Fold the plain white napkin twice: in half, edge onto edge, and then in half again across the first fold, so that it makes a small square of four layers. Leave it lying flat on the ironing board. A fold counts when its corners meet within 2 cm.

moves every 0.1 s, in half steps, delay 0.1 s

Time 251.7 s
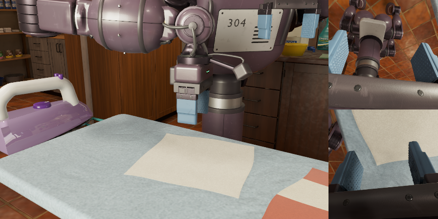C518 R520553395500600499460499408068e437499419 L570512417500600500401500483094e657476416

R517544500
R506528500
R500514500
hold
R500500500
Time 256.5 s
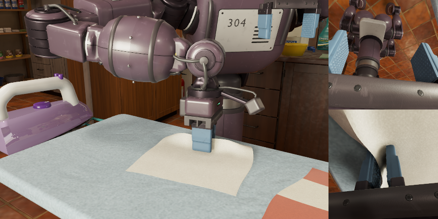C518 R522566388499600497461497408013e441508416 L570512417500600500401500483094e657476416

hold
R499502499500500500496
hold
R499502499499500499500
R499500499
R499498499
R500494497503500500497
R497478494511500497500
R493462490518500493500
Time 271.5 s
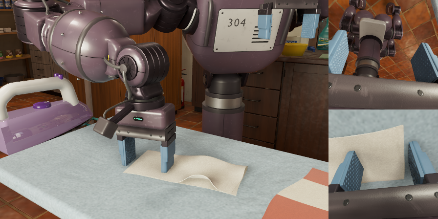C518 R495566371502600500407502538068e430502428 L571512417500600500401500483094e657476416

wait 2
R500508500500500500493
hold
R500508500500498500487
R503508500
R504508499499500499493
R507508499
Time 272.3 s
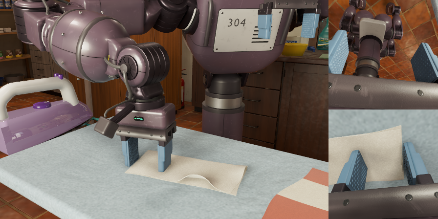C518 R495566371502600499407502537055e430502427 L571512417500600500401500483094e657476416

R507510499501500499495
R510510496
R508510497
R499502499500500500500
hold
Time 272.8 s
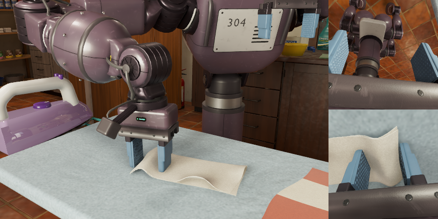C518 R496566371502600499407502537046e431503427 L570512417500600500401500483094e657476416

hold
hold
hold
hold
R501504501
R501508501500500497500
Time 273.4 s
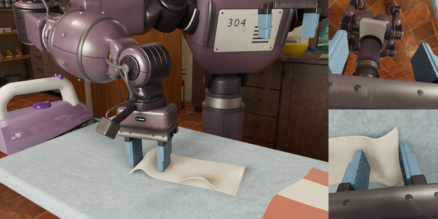C518 R496566371502600499407503537046e431503427 L570512417500600500401500483094e657476416

hold
R501510501500500500493
R503510503
R504510501501500499490
R506508500500500497491
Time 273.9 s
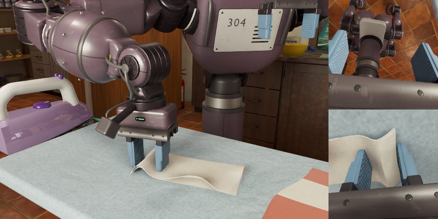C518 R496566371503600499407503537037e430503427 L570512417500600500401500483094e657476416

R507508499500500497490
R507508499
R508508497500500497490
R511508497500500497490
R507508499500502500495
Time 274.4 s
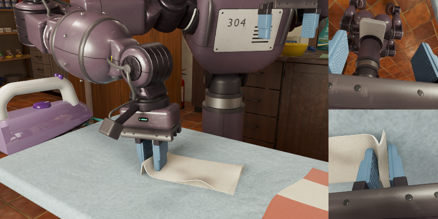C518 R498566370505600498407505537016e431503427 L571512417500600500401500483094e657476416

R507508499500500497500
R507508499500500497500
R508508497
R508508497
R506508497500500497500
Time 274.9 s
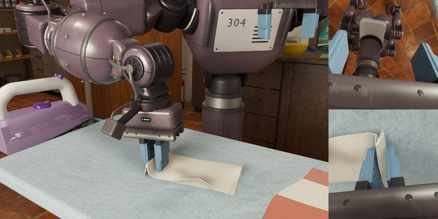C518 R499566370506600497407506537012e431504426 L570512417500600500401500483094e657476416

R504508499
hold
hold
R501504499
R503506500500500500496
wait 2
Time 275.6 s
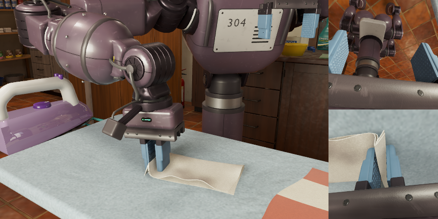C518 R499566370506600497407507537012e431504426 L570512417500600500401500483094e657476416

R503508500501500499497
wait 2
R501506499
R501502499
R503494500
R510478499501500504500
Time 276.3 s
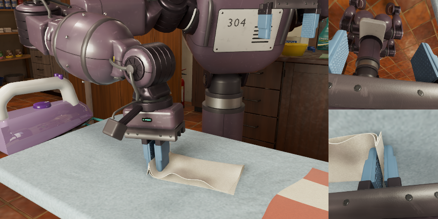C518 R500566369507600498407507537007e432504426 L570512417500600500401500483094e657476416

R517464494503500508500
R523460491503500508500
R521464490504500507500
R525468489503500506500
R533474487
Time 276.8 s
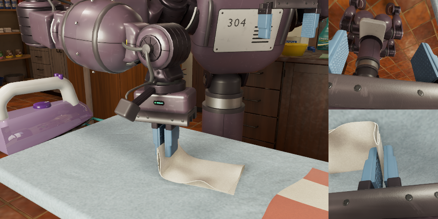C518 R504557368501600500407501537007e435503421 L570512417500600500401500483094e657476416

R537484486503500506500
R535494487504500510500
R523498491
hold
hold
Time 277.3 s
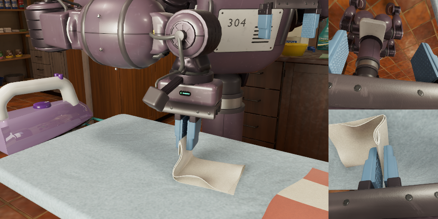C518 R512553365496600502407495537007e443505413 L571512417500600500401500483094e657476416

hold
R500502500501500501500
R500502500
R504502499503502506500
R513502499506502514500
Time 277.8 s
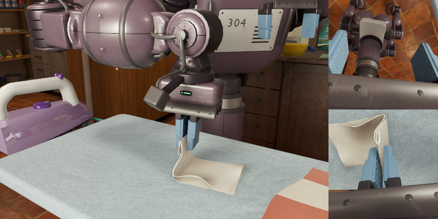C518 R512553365495600502407495537007e444505413 L570512417500600500401500483094e657476416

R521506496509502523500
R525512491510504524500
R524520490510504524500e555502462
R521524490510502524500e554492466
R518526493509500520500e548486472
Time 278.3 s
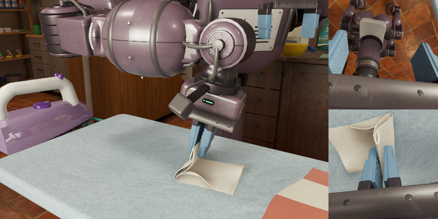C518 R517556363477597510411475538007e455506405 L570512417500600500401500483094e657476416

R514528494507500516500e540486477
R507522496503500511500e527490484
Re510494493
R501500501500500500500
hold
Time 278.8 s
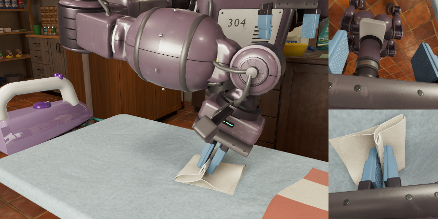C518 R520561361465592515415462537007e464503399 L571512417500600500401500483094e657476416

R500502500
R500502500500500500509
hold
R500500500
hold
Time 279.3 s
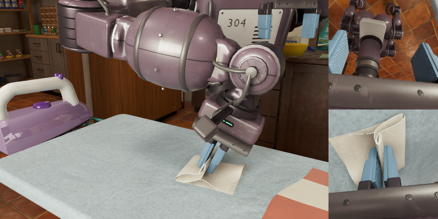C518 R520561362465593515415462537007e464503399 L570512417500600500401500483094e657476416

hold
hold
R500500500500500500518
R506498497
R514494494500500500510
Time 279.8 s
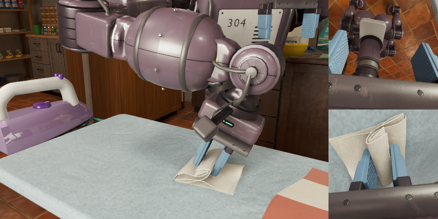C518 R520562362465593515415462537030e464503399 L570512417500600500401500483094e657476416

R520486491
R520476491e518482490
R520466491e518466490
R520460491500500500540e518464490
R516456499497500492540e499470499
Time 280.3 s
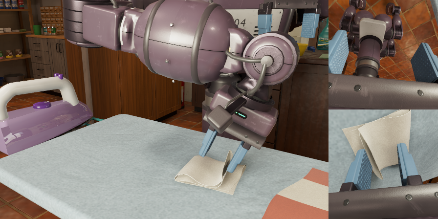C518 R525556360465593515415462537040e468500397 L570512417500600500401500483094e657476416

R511454508493500482536
R509456523489500475500
R511464537489500472500
R514476545489500472500
R514484548489500472500
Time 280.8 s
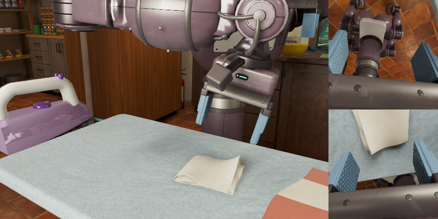C518 R529545364482598508410480539087e461494400 L571512417500600500401500483094e657476416

R511490542491500477500
R509492531494500483500
R506498520496500490500
hold
hold
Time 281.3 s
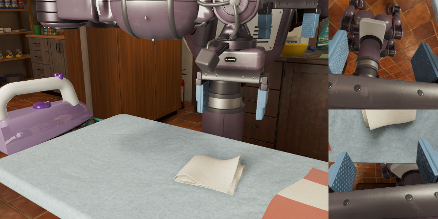C518 R532542373500600500408500540090e452493406 L570512417500600500401500483094e657476416

hold
R500500500500500500460
R501506496500500500460
R501512493501502501460
R503522489
R504530484500500500460
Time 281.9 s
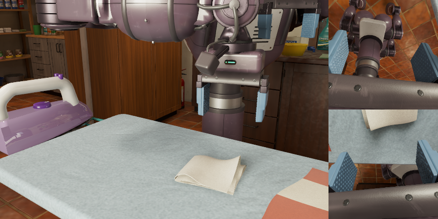C518 R532544373500600500408500540082e452494406 L570512417500600500401500483094e657476416

R506534486500498500460
R506532486500500500460
R506532489499500499460
R504532493
R503530497500500500500
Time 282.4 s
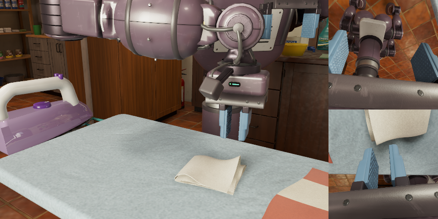C518 R533552369500600500408500540013e454499404 L570512417500600500401500483094e657476416

R503528497
R501528499e504506499
R500526500
R500522500
R500520500
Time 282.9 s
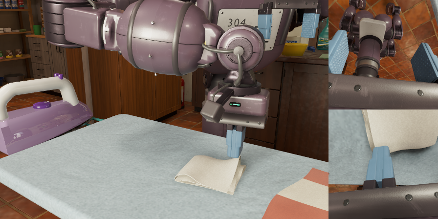C518 R534560369500600500408500540000e456502404 L570512417500600500401500483094e657476416

hold
R500502500
hold
hold
hold
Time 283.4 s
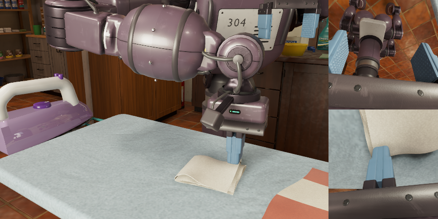C518 R534562369500600500408500540000e456503404 L570512417500600500401500483094e657476416

R500502500
R500510500
R500518500
R500516500
R499510499
R500506500
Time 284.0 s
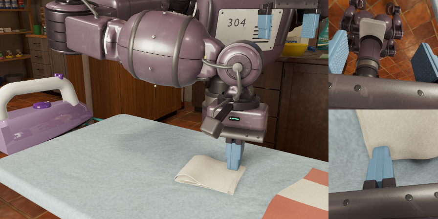C518 R534565369500600500408500540000e456505404 L570512417500600500401500483094e657476416

R500508500
hold
hold
hold
R500494500
R500486500
